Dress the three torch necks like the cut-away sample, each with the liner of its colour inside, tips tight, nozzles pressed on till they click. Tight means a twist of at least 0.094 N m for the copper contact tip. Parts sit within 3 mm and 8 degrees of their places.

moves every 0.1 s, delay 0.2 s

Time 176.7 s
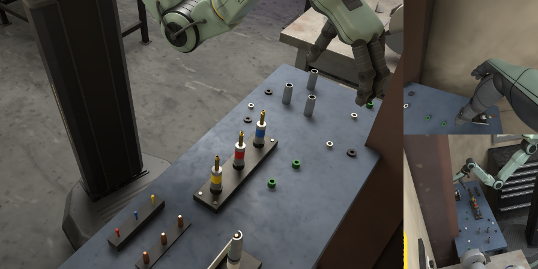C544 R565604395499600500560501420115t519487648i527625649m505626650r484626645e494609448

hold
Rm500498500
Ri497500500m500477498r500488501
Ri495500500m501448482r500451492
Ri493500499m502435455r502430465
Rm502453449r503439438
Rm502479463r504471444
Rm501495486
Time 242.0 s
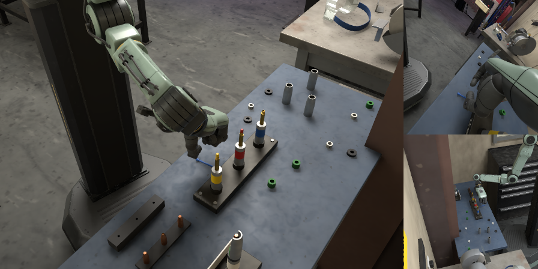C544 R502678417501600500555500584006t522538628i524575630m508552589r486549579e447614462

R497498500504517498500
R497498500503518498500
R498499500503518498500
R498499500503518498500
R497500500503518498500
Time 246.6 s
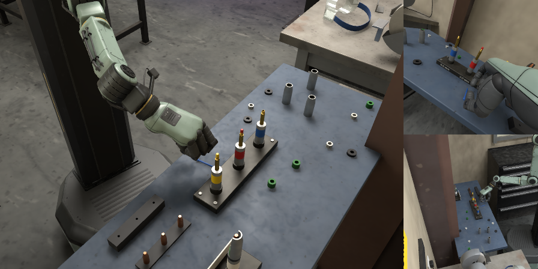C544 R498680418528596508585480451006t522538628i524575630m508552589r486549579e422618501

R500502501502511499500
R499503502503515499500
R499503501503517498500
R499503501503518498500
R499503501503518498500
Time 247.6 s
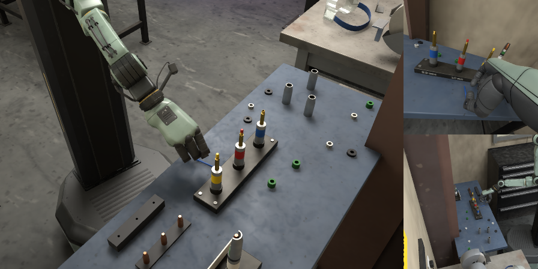C544 R498682418535594501551482416006t522538628i524575630m508552589r486549579e415617511

R500502501502515498500
R500502501503515499500
R500502501503515499500
R500502501503515498500
R500503501503516498500
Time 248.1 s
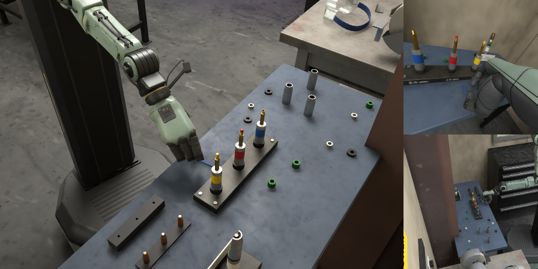C544 R499683418537593496525486404006t522538628i524575630m508552589r486549579e412617512

R500503500503517498500
R500502500503518498500
R500503500503518499500
R501503500503518499500
R501503501504518498500
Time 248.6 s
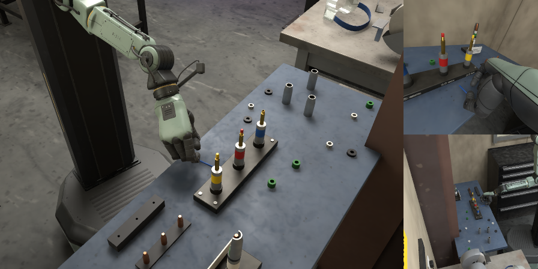C544 R499684418538592489493491401006t522538628i524575630m508552589r486549579e411617510

R500503501504518498500
R500502501503517499500
R500502501503514499500
R501503500502511499500
R501503500502507500500
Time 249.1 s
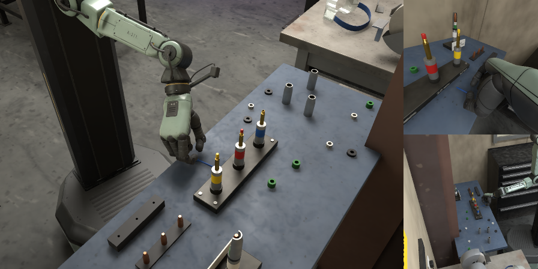C544 R498686418536591482460498408006t522538628i524575630m508552589r486549579e416618504

R501501500501502500500
hold
hold
R500500500
R501503500
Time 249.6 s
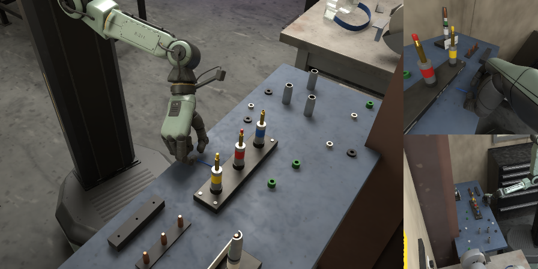C544 R499687418535591480450500413006t522538628i524575630m508552589r486549579e419618502

R502506499
R501509499
R500511500t500501500i500499500
R499509501t500504500i500496500
R500504500
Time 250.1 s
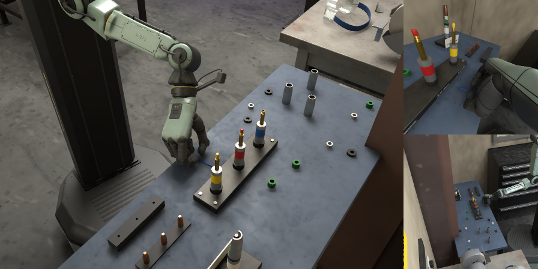C544 R499689418535591480451500413006t522538628i524575630m508552589r486549579e420618501

R500502500i501496500
Rt500502500i501495500
Rt500502501
Rt499502501i500496501
Rt499503501i500496501
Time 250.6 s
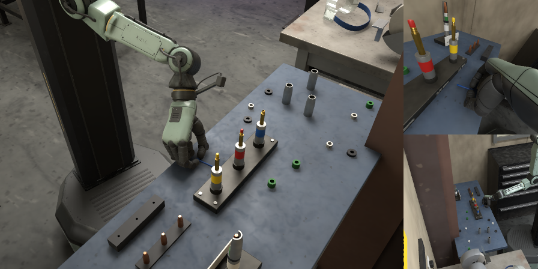C544 R499691418535591480451500413000t523542628i525569630m508552589r486549579e420618501

Rt499503500i500496500
Rt499504500
R499501500t500500499
R499499500t500502498i501496497m500500497r500500497
R499495499m500499496
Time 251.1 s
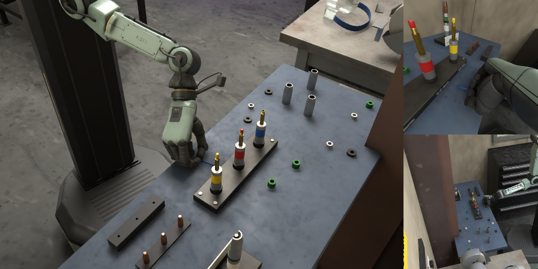C544 R499691418535591480451500413000t522545629i525565631m508552589r486549579e420618501

R500489499t500503499i500497498r500500496
R500486500i500498499m500500496r500500497
R500490501r500501497
hold
Rm500501499
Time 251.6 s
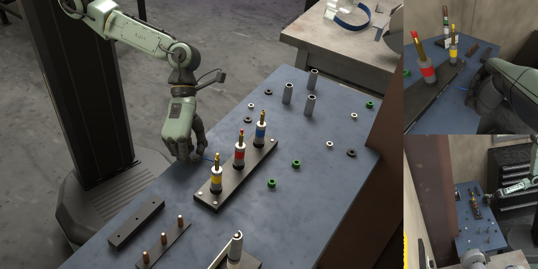C544 R499687418535591480450500413000t522545628i525564631m508552585r486549575e419618502

hold
R500498499
R500486499
R500471500
R499461501
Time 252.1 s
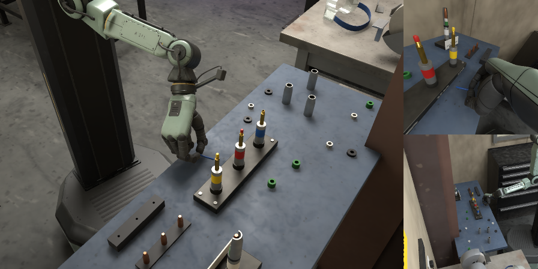C544 R499686418535591480451500413000t522545628i525565631m509553582r486550573e419618502

R498456501
R499455500
R500455499t501503499i501497499m500500499r500500499
R501455498i501496498m500500498r500500498
R501455499r500501498
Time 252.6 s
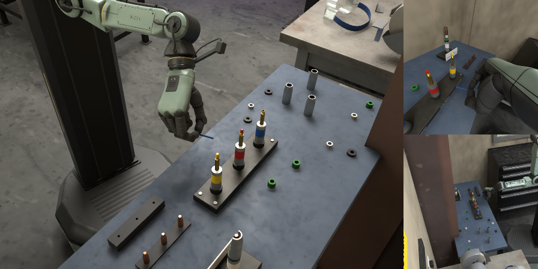C544 R498665418535591480450500413000t522545628i525565631m509553582r486550573e417618503

R501460499t501504498m500500497r500501498
R501467500r500501498
R501481500
Rm500500499
Rt500503498
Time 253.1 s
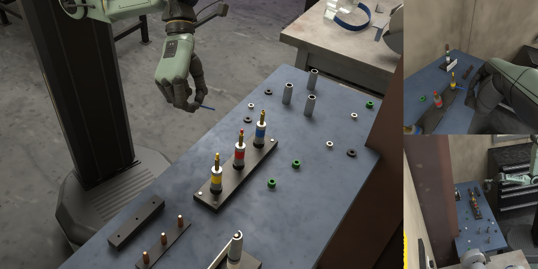C544 R499643418535591480450500413000t523545629i525564631m509553579r486551571e420618501

Rt500502499i500497499m500500501r500500501
R501499500500500501500m500500502r500499502
R506496501501498505500t501502499m500500503
R511494502501496509500r500499502
R515495502501494513500
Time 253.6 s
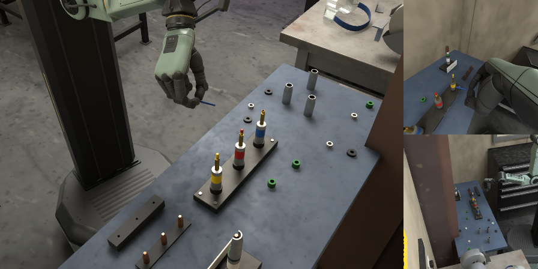C544 R499641418535592480450500413000t522545629i525564631m509553579r486551571e421618500

R518497503501492516500
R519497503501491517500
R519497503501492517500
R518498503502492517500
R518499503502492517500
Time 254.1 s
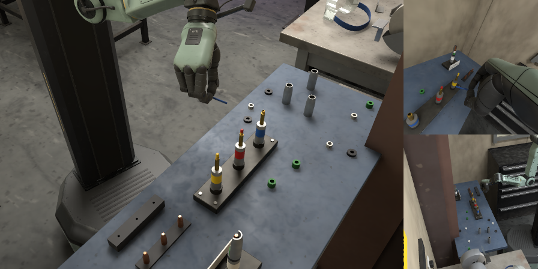C544 R506639419513598485463490408000t523544629i525564631m509553581r486550573e434617494

R518499504501491517500
R518499505501491517500
R518499505501492517500
R518500504501492517500
R517501504501492517500
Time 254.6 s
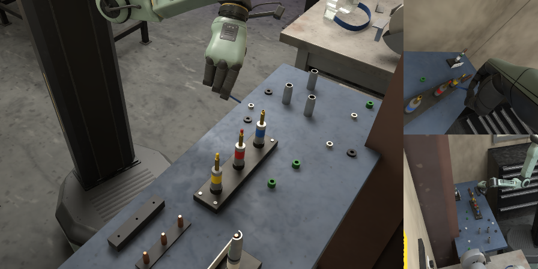C544 R515638422482597486483483403000t523544629i525564631m509553581r486550573e450614489

R517501503502491517500
R517501503502491516500
R517502504501492516500
R517503505501492516500
R517504504501492516500
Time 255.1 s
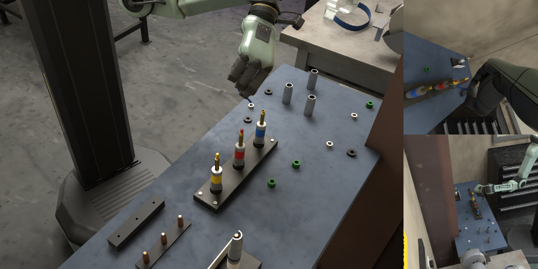C544 R523638423454587483504483401000t523544629i525564631m509553581r486550573e464608487

R517504504501491517500
R517505504501491517500
R516506504501492516500
R515507504501493514500
R513510504501494510500
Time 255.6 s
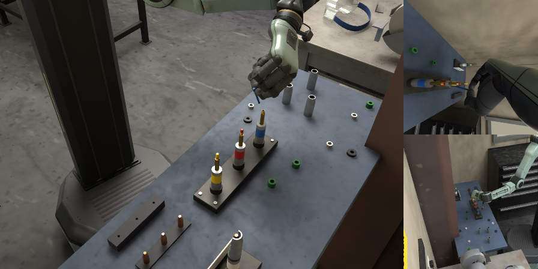C544 R532640426431568475524490404000t523544629i525564631m509553581r486550573e477601488

R511511503501496506500t500503499
R506507501i501497498
Rt501504499m500500499r500501499
Rr500501498
R499500500500500500500t500503499i500498499r500500499
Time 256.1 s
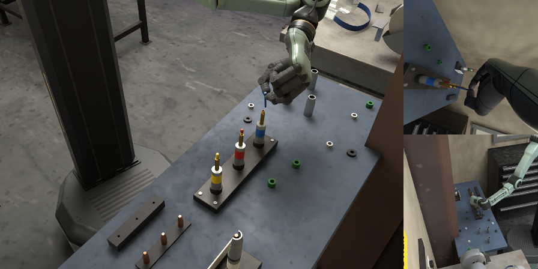C544 R538644427422555470534496406000t523544629i525564631m509553581r486550573e486595488

R500500500i500498498m500500501
Rr500499501
R501500500500499500500r500500501
R500499501497494502500
R500499502495489504500
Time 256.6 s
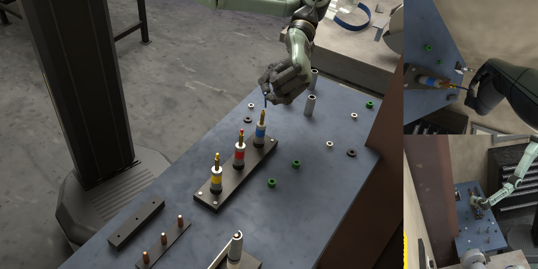C544 R538644427422555470534496406000t523545629i525565631m509553581r486550572e486595488

R499500503494486505500
R499501503493484506500
R499503504492484506500
R500504503492485505500
R499504501495490503500t501503498i501496498
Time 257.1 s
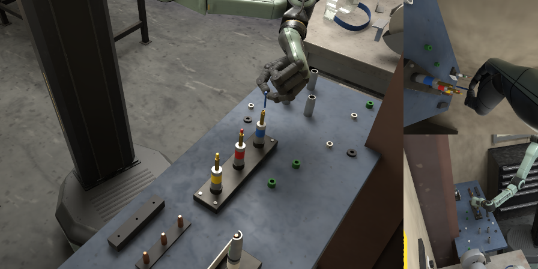C544 R538643427427546450553491415000t523545629i525565631m509553581r486550572e478601492

R499503500m500500499r500500499
Rt501502499i501497499
Ri500497499m499500500
Rr500500501
hold
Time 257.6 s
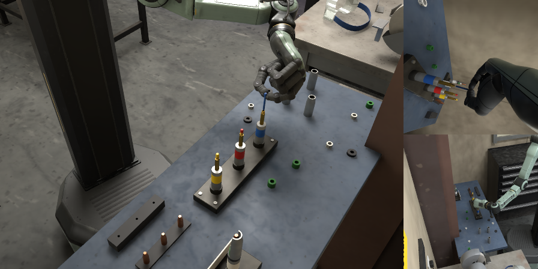C544 R538645427433538436565488425000t523545629i525564631m509553581r486550572e471606495

hold
hold
R500501501502500503500
R500502501504500504500
R500501501503500503500
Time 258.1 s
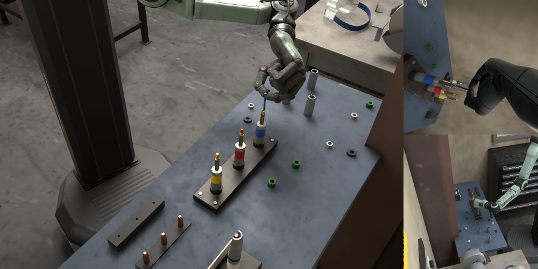C544 R538645427433539436565488425000t523545629i525564631m508553581r486550573e471606495

R500500500
R500500500
hold
hold
hold
R501500499
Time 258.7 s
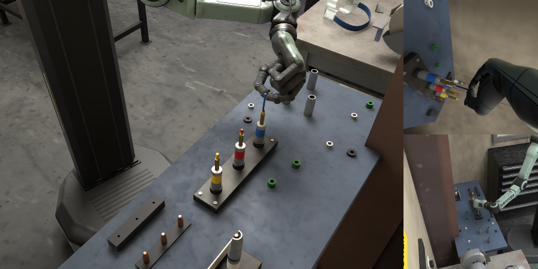C544 R538645428432538438565494425000t523545629i525564631m508553581r486550573e472605494

R500502499
R500503500
R500504500
R501504500
hold
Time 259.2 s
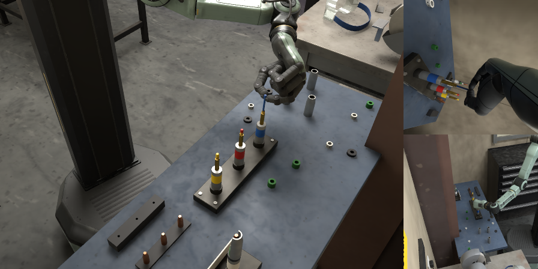C544 R538646427432538438565494425000t523545629i525564631m508553581r486550573e472605494

hold
hold
R500508500
R500517501
R500518500
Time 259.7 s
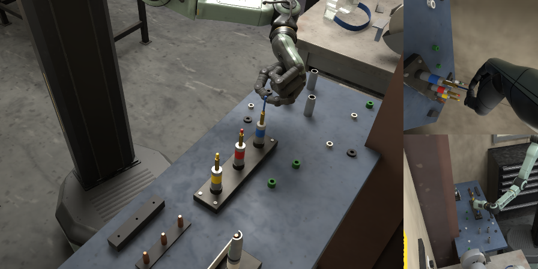C544 R538647427432538438565493425000t523545629i525564631m508553581r486550573e473605494

R501515500t500502499i501498499m500500501
R500510500t500501500i500499500
Rt500499500i500501500m500500499
Rm500500499
Rt500499500i500501500
